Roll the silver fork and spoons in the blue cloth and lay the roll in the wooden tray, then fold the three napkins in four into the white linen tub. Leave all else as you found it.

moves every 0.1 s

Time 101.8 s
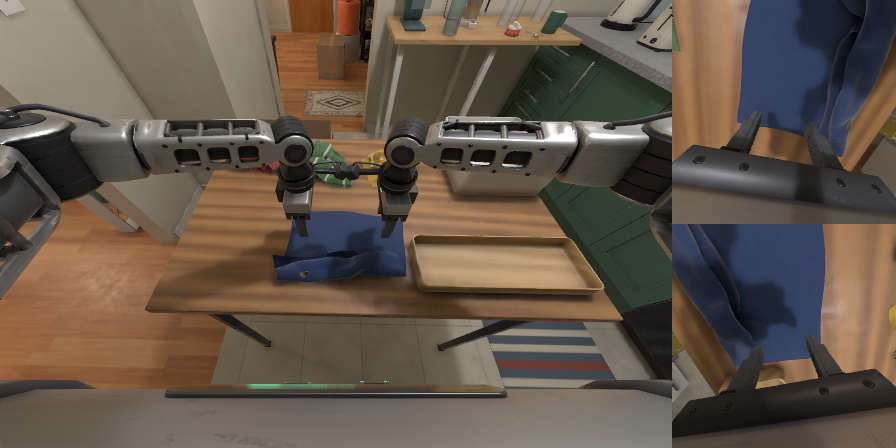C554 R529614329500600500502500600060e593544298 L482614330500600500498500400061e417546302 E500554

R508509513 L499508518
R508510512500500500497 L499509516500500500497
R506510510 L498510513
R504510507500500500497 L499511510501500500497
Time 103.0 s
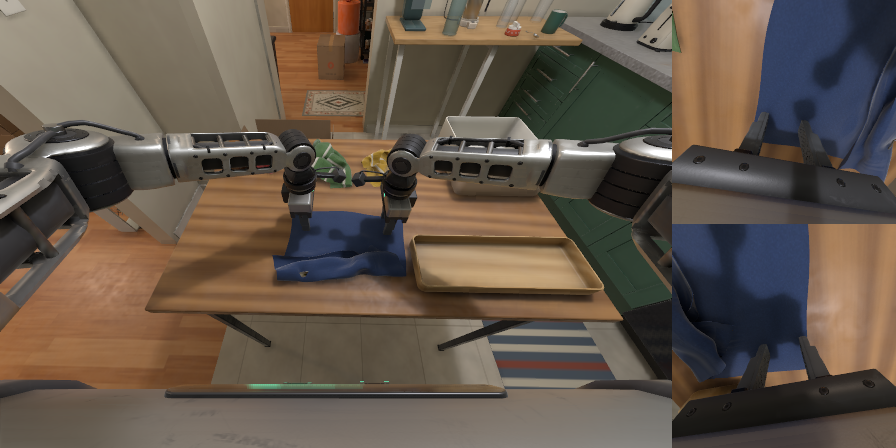C554 R534626335500600500502500600042e591550297 L482626339499600499498499400043e422551303 E500554

hold
R500500500500500500497 L500500500500500500497
hold
hold
L500500500
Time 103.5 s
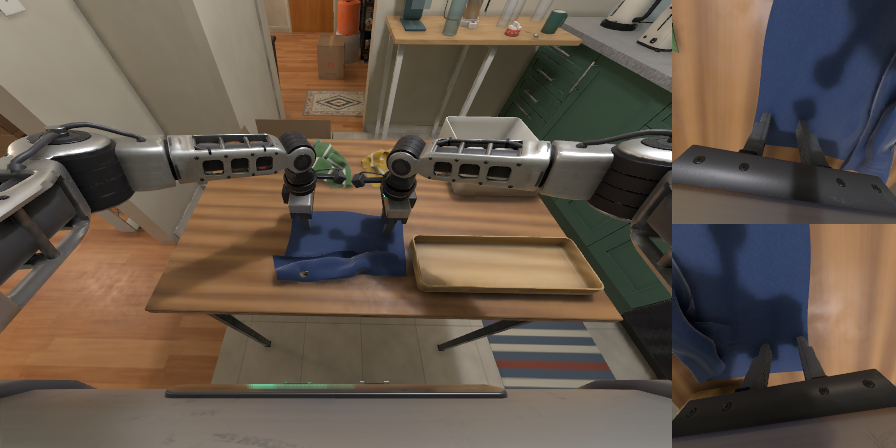C554 R534626335500600500502500600036e591550297 L482626339499600499498499400037e423551303 E500554

R500502500 L500502500
L500503500
R500502500500500500503 L500503500500500500503
R500502500 L500503500500500500497
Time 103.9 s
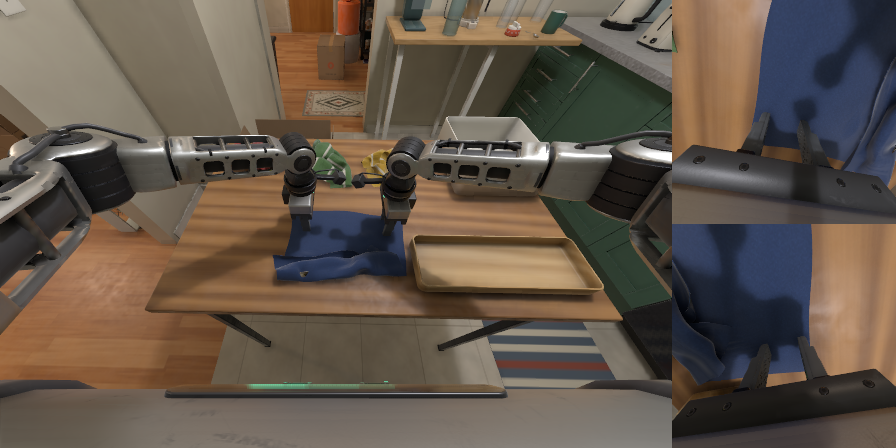C554 R533627335500600500502500600039e591550297 L482627339500600500498500400039e423552303 E500554

R500503500500500500495 L500504500
R500503500500500500490 L500504500500500500490
hold
R500504500 L500505500
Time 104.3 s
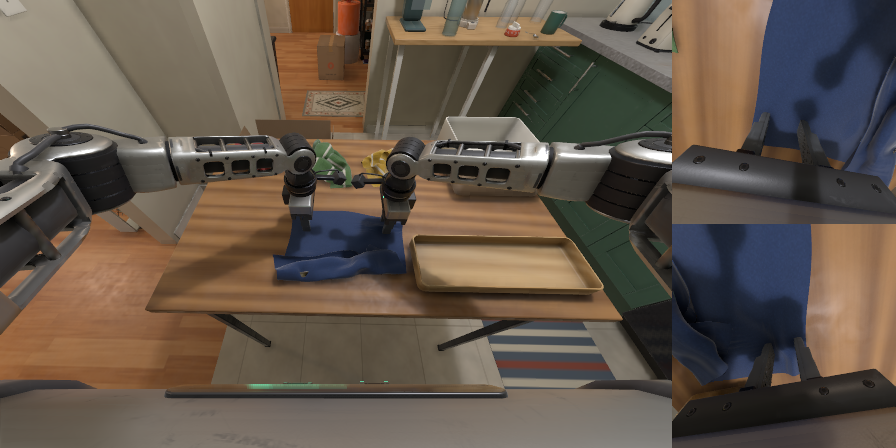C554 R533627336500600501502499600029e591550297 L482627339500600500498500400032e423552303 E500554

hold
hold
L500504499
R501504500499500500495 L500504499499500500495
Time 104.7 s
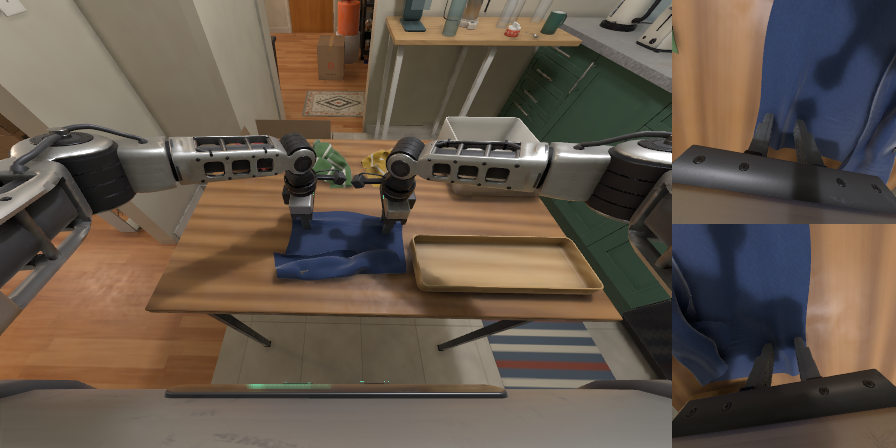C554 R533627336500600500502500600028e591551298 L482627339500600500498500400025e423552303 E500554

hold
R500503500
hold
R501504500500500500496 L499505500500500500495
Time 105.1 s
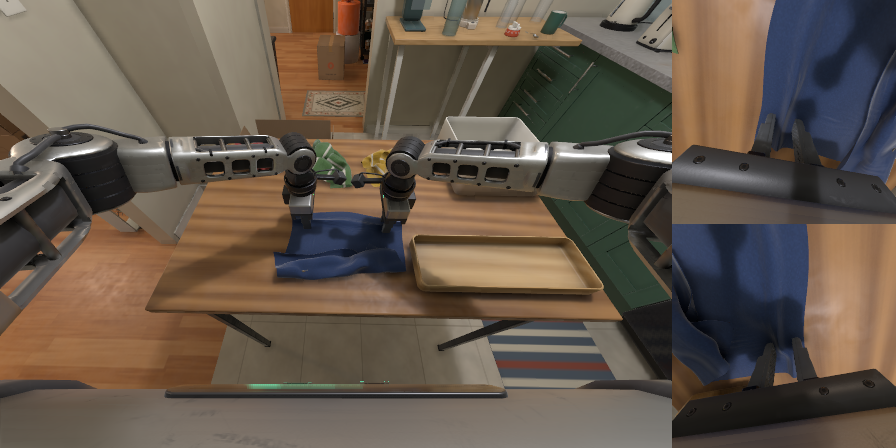C554 R533627336500600500502500600020e591550298 L482627339500600500498500400020e423552303 E500554

hold
R501504499499500500496 L499505499499500500496
hold
R501504499499500499495 L499505499499500501496
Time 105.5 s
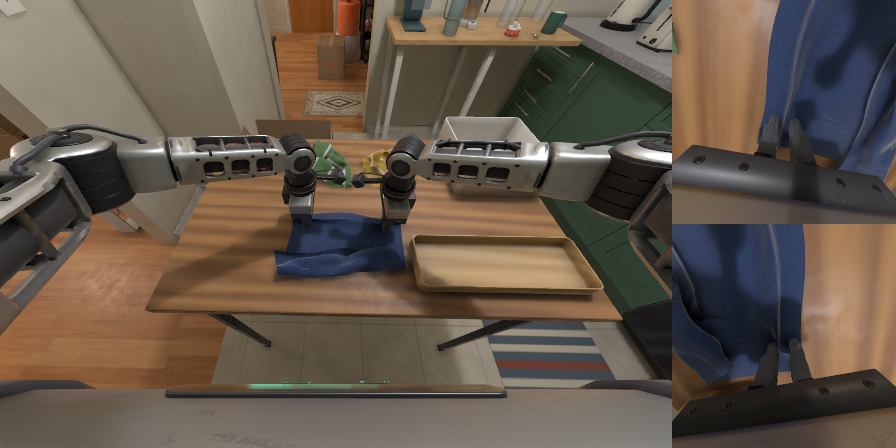C554 R533627336499600500502500600012e591551297 L482627339500600500498500400013e423552303 E500554

hold
R501504499499500500497 L499505499500500500496
hold
R501505499500501500497 L499504499499500500497
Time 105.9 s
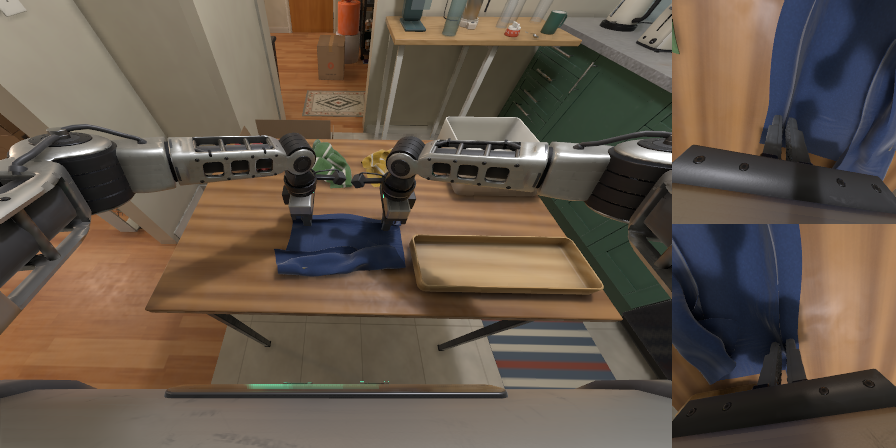C554 R533627336500600500502500600002e591551298 L482627339500600501498501400002e423552303 E500554

hold
R501504500
L499505499
hold
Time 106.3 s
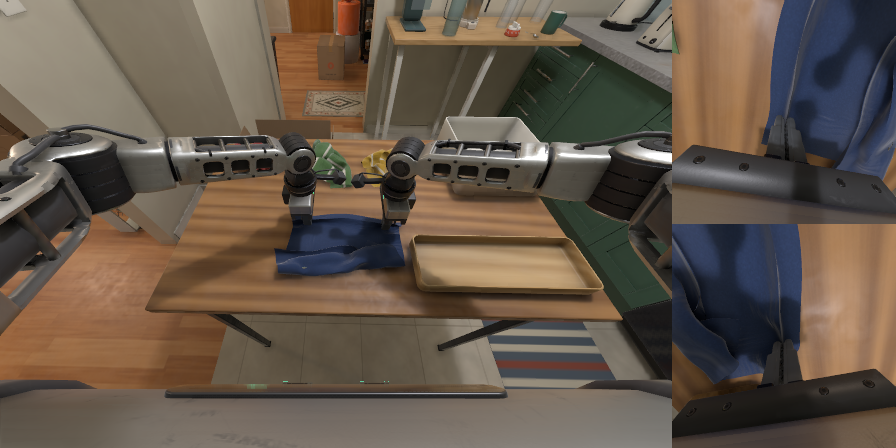C554 R533627336500600501502499600002e591551297 L482627339500600500498500400002e423552303 E500554

hold
hold
hold
L499504499
hold
L499505499
hold
hold
hold
hold
hold
L499504499
hold
L499505499
hold
hold
hold
hold
R501505500
hold
R501504500
hold
L499506499
hold
L499505499
hold
hold
hold
hold
hold
R501505500
hold
R501504500
hold
hold
hold
hold
L499504499
hold
L499505499
hold
hold
hold
hold
hold
hold
hold
hold
hold
hold
L499504499
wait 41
R501501499 L499500499
R501497499499500499500 L499496498
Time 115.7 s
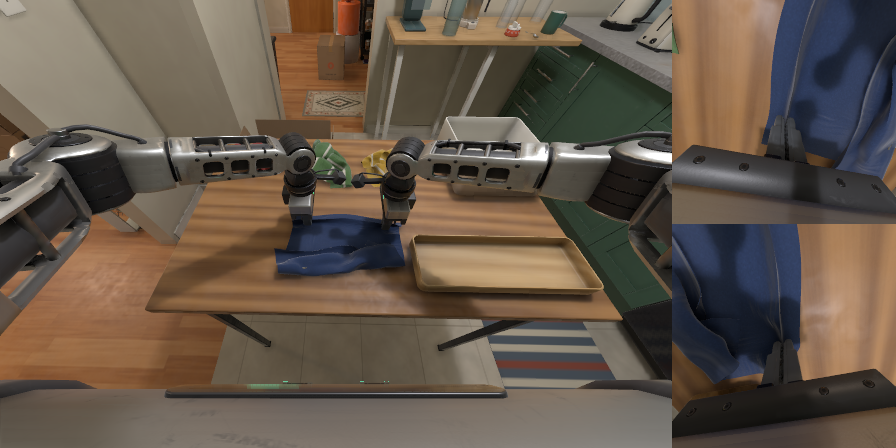C554 R533627335500600500502500600002e591551297 L482627339500600500498500400002e422552303 E500554

R501494499 L499492497
R501491498 L499489496
R501491496 L499489496
R500492496 L499490496499499501500
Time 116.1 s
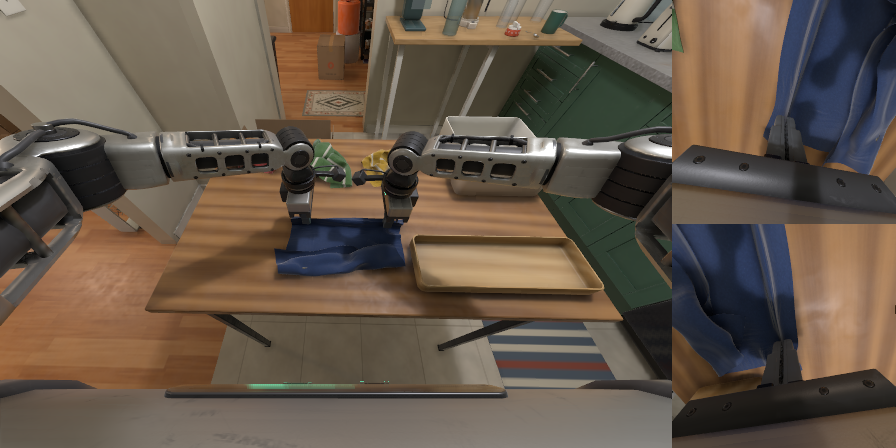C554 R534623334500600500502500600002e592549297 L482623337500600500498500400002e421550303 E500554

R500493496 L499491495
R501492496500499500500 L500491495500500500500
R501492495502499500500 L499491494502500500500
R500491495503500500500 L499490493504500500500
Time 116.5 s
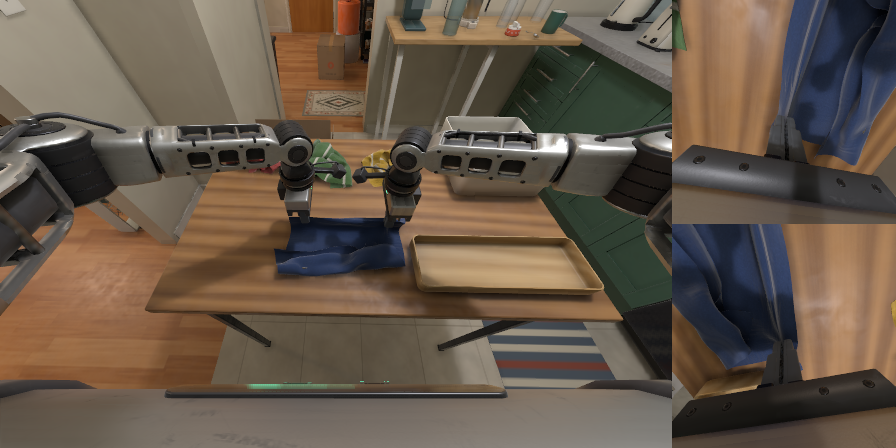C554 R534620332500600501501499600002e594547296 L481619335500600500499500400002e419548302 E500554

R499491494504500500500 L498490492505500500500
R499491493505500500500 L498489490504500500500
R500491491505500499500 L499489488504500500500
R500490490504500499500 L499489488505500500500
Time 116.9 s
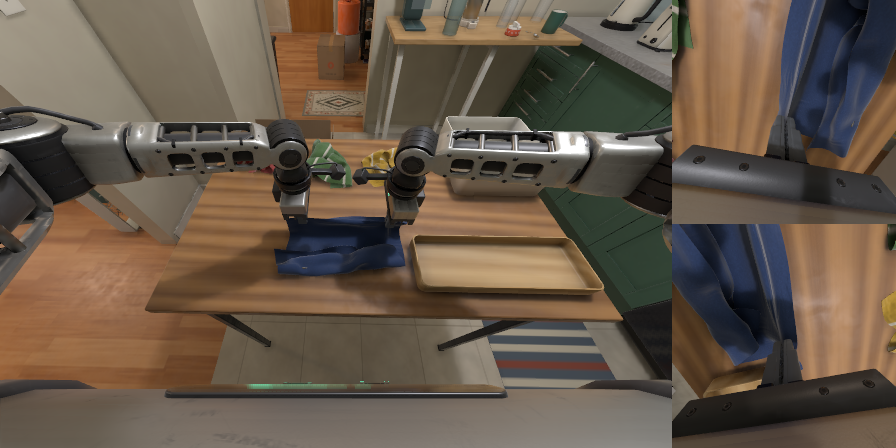C554 R533616329500600508501492600002e597546295 L481614331500600507499507400002e415546301 E500554

R499491489504500500500 L498490487505500500500
R499492489505500500500 L498491486504500500500
R499493488505500500500 L499492486504500501500
R499494488504500500500 L499493486504500501500
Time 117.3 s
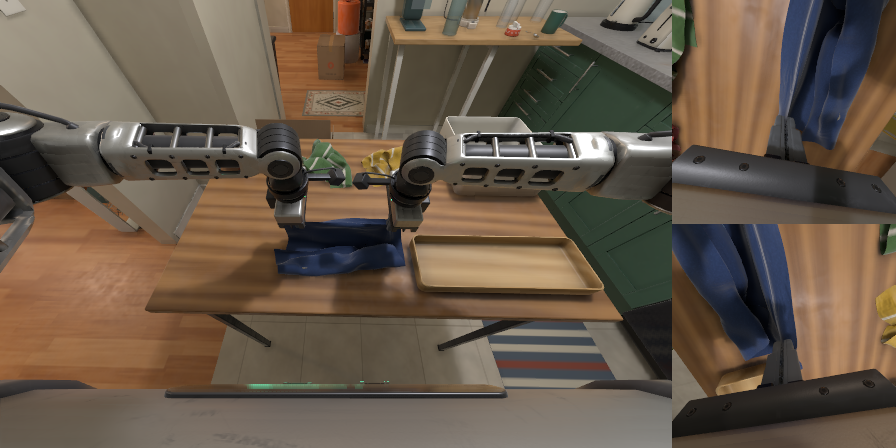C554 R533612324500599515501485599002e600544293 L480610325500599514499514401002e411544300 E500554

R499495488504500500500 L499495486504500500500e495496498
R499497489504500499500 L498497486505500500500e495496498
R499499489505501499500 L498498486505500500500
R499500489505501500500 L499500486504500500500
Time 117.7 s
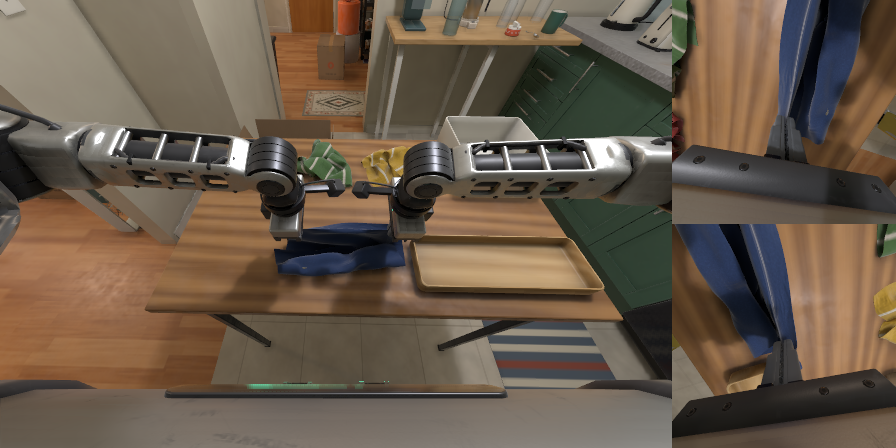C554 R532610319501598522502478598002e601544292 L480608319500598522499522402002e409543299 E500554

R499501488505500500500e501499499 L499501486504500500500
R499501488505500500500 L498502485505500500500
R499501487505500500500 L498502485505500500500
R500502487504500499500 L499502485505500500500
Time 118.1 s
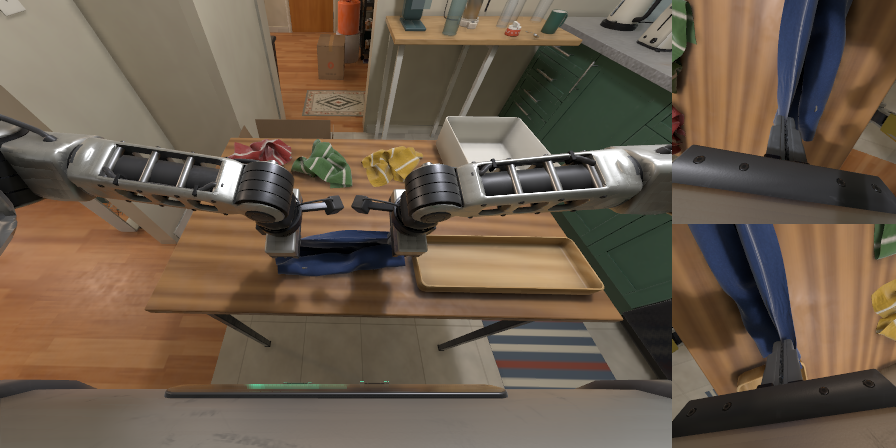C554 R532611314500596529502471596002e602545291 L479608312500596529499529404002e408544298 E500554

R499502488505500499500 L499503486505500501500
R499502488505500500500 L498503486505500501500
R499502488505500500500 L498503486505500500500
R499503489505500500500 L499503487505500500500
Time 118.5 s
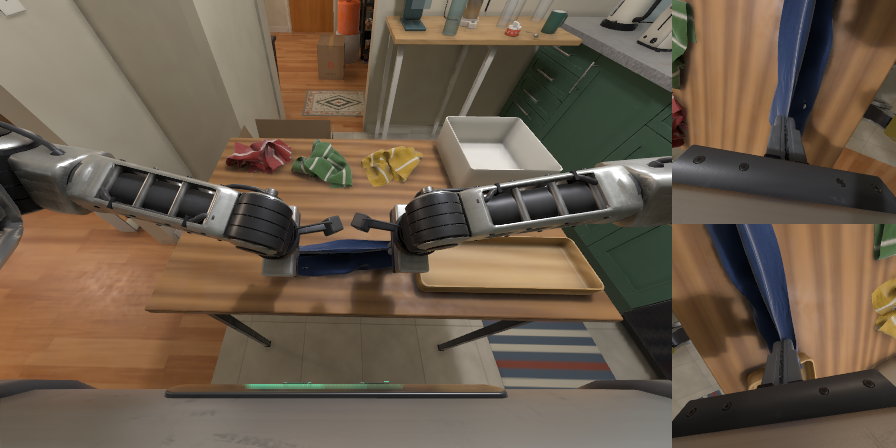C554 R531611309501593536502464593002e601547291 L479609306500593536498536407002e408547298 E500554

R499503490505500499500 L499504488505500500500
R500503491505500500500 L499504489504500500500
R500503491504500500500 L499504490503500500500
R500503491 L499505490503500500500
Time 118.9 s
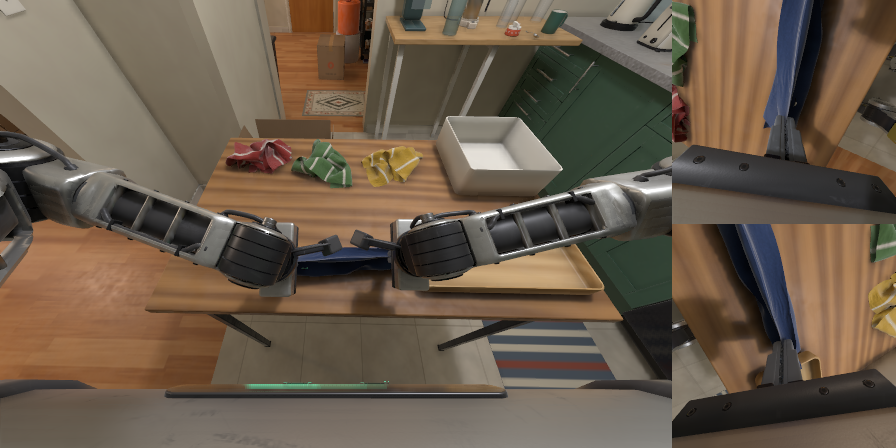C554 R531613305501591542502458591002e601550291 L478611302500591542499542409002e409550298 E500554

R499504492502500500500 L499506490
R499506492502500500500 L499507491502500500500
R500507493 L499507491502500500500
R500507493502500500500 L499508491502500501500
